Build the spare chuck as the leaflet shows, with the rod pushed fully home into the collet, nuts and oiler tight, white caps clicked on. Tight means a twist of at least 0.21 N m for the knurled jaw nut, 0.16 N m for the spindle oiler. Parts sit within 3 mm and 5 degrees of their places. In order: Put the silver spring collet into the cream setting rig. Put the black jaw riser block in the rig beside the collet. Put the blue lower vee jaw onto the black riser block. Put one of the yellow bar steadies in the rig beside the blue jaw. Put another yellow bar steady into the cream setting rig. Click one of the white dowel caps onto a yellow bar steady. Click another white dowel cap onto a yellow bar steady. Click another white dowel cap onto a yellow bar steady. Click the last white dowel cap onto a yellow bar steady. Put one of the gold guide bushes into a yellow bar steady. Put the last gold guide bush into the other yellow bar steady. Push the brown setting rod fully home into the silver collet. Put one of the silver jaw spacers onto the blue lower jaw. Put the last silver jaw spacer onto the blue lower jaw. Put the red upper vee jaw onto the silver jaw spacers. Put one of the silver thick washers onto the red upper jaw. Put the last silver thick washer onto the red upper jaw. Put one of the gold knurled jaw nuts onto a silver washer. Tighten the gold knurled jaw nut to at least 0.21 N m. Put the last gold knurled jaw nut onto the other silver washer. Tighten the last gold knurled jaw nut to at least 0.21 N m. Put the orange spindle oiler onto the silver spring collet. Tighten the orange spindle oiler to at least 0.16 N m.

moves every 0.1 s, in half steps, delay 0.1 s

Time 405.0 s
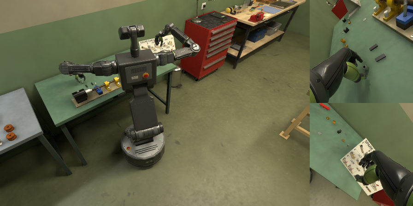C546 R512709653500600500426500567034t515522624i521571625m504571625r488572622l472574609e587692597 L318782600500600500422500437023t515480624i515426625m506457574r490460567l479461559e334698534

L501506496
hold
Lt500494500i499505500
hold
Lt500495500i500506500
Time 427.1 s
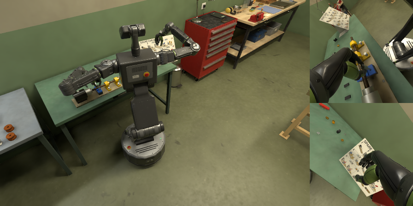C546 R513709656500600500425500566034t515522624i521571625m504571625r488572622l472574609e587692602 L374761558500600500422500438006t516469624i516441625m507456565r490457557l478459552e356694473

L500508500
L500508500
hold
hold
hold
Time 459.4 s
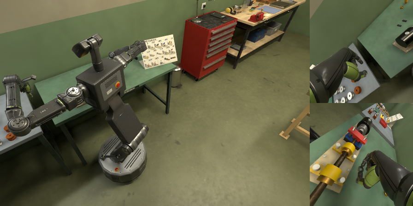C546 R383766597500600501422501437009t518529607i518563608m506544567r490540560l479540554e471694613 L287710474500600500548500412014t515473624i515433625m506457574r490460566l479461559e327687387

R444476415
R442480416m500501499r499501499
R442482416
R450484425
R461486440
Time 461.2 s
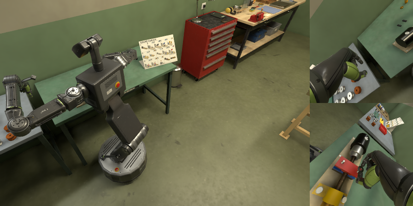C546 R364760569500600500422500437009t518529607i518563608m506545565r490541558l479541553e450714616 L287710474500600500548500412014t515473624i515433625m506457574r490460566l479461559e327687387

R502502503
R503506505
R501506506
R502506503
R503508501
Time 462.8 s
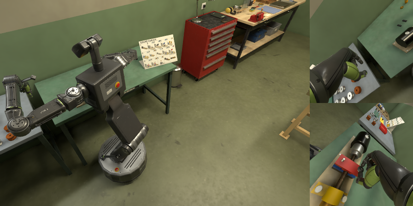C546 R364762571500600500422500437009t517529607i518562608m506545565r490542558l479541552e450715616 L287710474500600500548500412014t515473624i515433625m506457574r490460566l479461559e327687387

R501506502
R503508501t500501499i501495498
R503510501i501496498m500500502r500500501l500500501
R503510501m500499502r500499502
R503508501m500499502l500499502
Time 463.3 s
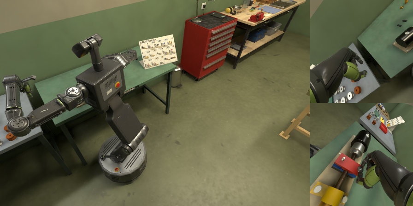C546 R363765571500600500422500437009t517529607i518562608m506544566r490542559l478541553e450716616 L287710474500600500548500412014t515473624i515433625m506457574r490460566l479461559e327687387

R503508501
R503508501
R503506501
R503498501
hold
hold
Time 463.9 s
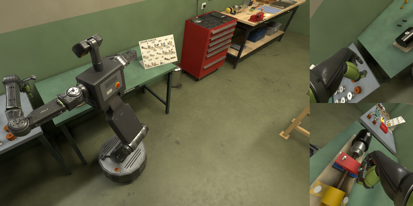C546 R363766571500600500422500437009t517529607i518563608m506544567r490541560l478540554e450716616 L287710474500600500548500412014t515473624i515433625m506457574r490460566l479461559e327687387

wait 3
Ri500497498m500500501r500500501
Rt500501500i500499500r500500501
Rt500499500i500501500m500500499r500500499
Rt500496500i500503500m500500499r500500499
Rt500494500i500506500
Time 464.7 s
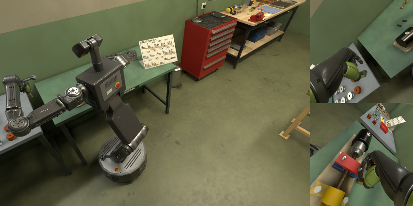C546 R363766571500600500422500437011t517528607i518564608m506544567r490541560l478540555e450716616 L287710474500600500548500412014t515473624i515433625m506457574r490460566l479461559e327687387

Ri499507500m500500503r500500502l500500502
Ri499504500m500500505r500498503l500499504
Rt499500499m500500506r500498503l501499504
R502492499r500499503
R502466499m500500502
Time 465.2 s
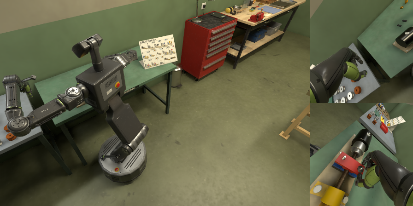C546 R364765571500600500422500437018t517523606i517570608m506543573r490539563l479539559e450716616 L287710474500600500548500412014t515473624i515433625m506457574r490460566l479461559e327687387

R502438499m500500501l500500501
R503428498r500501501
R502436499r500501501
R502462499r500501501
R502486499
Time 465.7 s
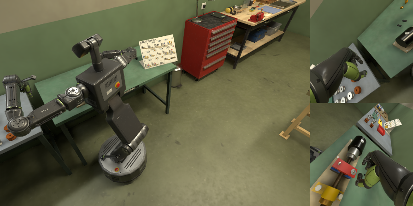C546 R363751571500600500422500437018t516523606i517570608m506543574r490540565l478539560e449712617 L287710474500600500548500412014t515473624i515433625m506457574r490460566l479461559e327687387

Rr500500501
hold
B500499500
B497492500
B492479500
B487465501
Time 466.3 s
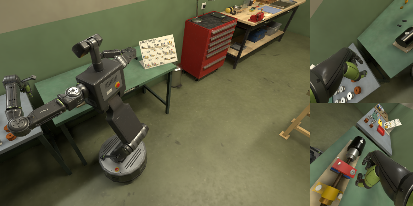C546 R364750571500600501422501437018t516523606i517570608m506543574r490540566l478539560e452712620 L288710475501600501548500412014t515473624i515433625m506457574r490460566l479461559e331687390

B484455501
B482450501
B482451500
B484457500
B488468501
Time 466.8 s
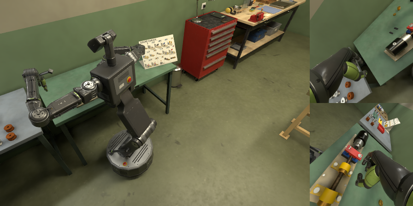C546 R387751590500600500422500437018t516523606i517570608m506543574r490540566l478539560e473712637 L311709493499600500548500412014t515473624i515433625m506457574r490460566l479461559e352687407

B494482501
hold
hold
hold
hold
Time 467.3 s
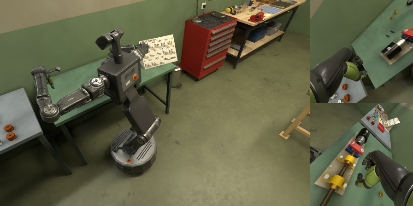C546 R390750592500600501422500437018t516523606i517570608m506543574r490540566l478539560e476712640 L314710495501600500548500412014t515473624i515433625m506457574r490460566l479461559e356687409

hold
hold
hold
hold
hold
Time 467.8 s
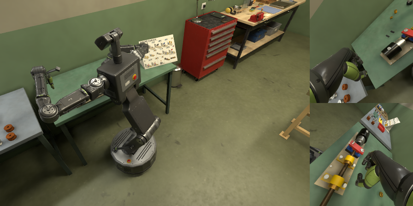C546 R391750593500600500422500437018t516523606i517570608m506543574r490540566l478539560e476712640 L316710497500600500548500412014t515473624i515433625m506457574r490460566l479461559e356687410

R503502528500506500500t500498500i500503499
R505508562500514500500
R507512585500520500500i500502500
R507514596500522500500
R504514600500522500500
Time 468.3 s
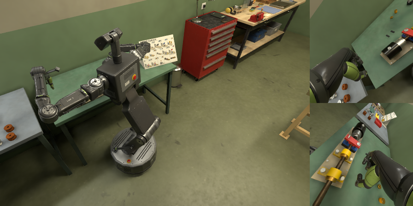C546 R392753610500600500415500448021t517522606i517573608m506543574r490540566l478539560e484707639 L316710496500600500548500412014t515473624i515433625m506457574r490460566l479461559e356687409

R503516601500522500500
R504516600501522502500 L502498499
R504518600501524502500
R505520597500524500500
R504520596500522500500
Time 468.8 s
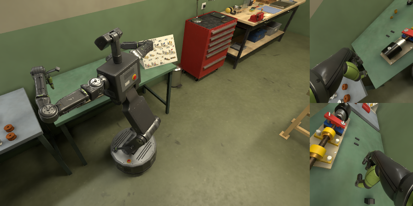C546 R392758635500600500406500466021t517522606i517573608m506543574r490540566l478539560e488705639 L316710496500600500548500412014t515473624i515433625m506457574r490460566l479461559e356687409

R502522597502522499500
R502526597502522499500
R502528597501522502500
R503528594501522502500
R503530594502522499500
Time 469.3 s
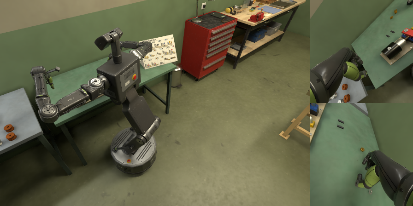C546 R393765663500600499401500486021t517522606i517573608m506543574r490540566l478539560e483710639 L316710497500600500548500412014t515473624i515433625m506457574r490460566l479461559e356687409

R503530594502522499500e460522503
R502532592501520502500e454520505
R501530591501520502500
R501526574502518499500
R501518556502514499500
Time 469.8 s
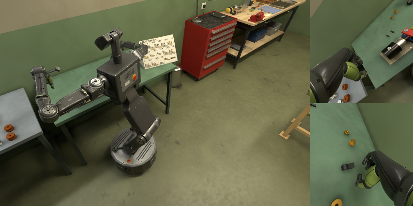C546 R393775688500600499400500506021t517522606i517573608m506543574r490540566l478539560e470716640 L316710497500600500548500412014t515473624i515433625m506457574r490460566l479461559e356687409

R500508531503508501500
hold
hold
hold
hold
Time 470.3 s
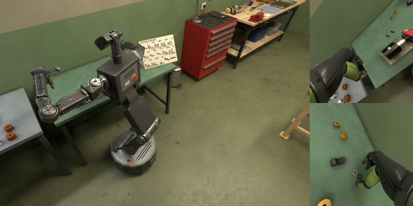C546 R393777694500600500401500511021t517522606i517573608m506543574r490540566l478539560e467717640 L316709496500600500548500412014t515473624i515433625m506457574r490460566l479461559e356687409

hold
hold
hold
R499496498
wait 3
R503522501
R505548504
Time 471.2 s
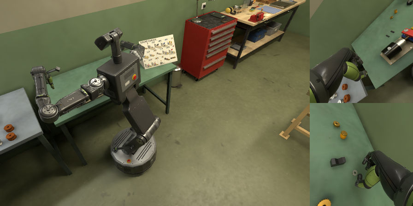C546 R393777694500600500401500511021t517522606i517573608m506543574r490540566l478539560e466717640 L316710497500600500548500412014t515473624i515433625m506457574r490460566l479461559e356687409

R504552502
R503538501
R502520499
hold
hold
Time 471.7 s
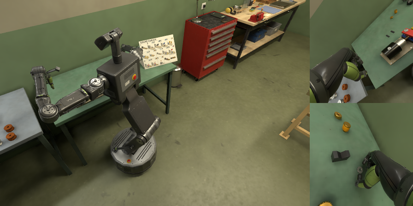C546 R393788695500600500401500511021t517522606i517573608m506543574r490540566l478539560e462721638 L316710497500600500548500412014t515473624i515433625m506457574r490460566l479461559e356687409

hold
hold
R501500497
R501504497
R501506497
R502504499
